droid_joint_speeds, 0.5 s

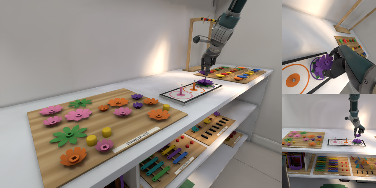R joints -19 99 -50 82 9 -18 142, 271 -696 92, 2 -2 -100, 47 -88 2, 35, tips 15 13 124, 15 82 126, 6 43 69, -10 41 61, -21 40 55. Torso joints 814. Base. Camera 100 158 261, 54 -77 -35, -82 -57 -2

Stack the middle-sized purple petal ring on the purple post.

[0.25, -0.03, -0.31, -0.03, -0.49, 0.06, 0.47, 0.79, 0.000, 0.000, 0.000, 0.000, 0.000, 0.000, 0.000, 0.000, 0.000, 0.000, 0.000, 0.000, 0.000, 0.000, 0.000, 0.000, 0.000, 0.000, 0.000]
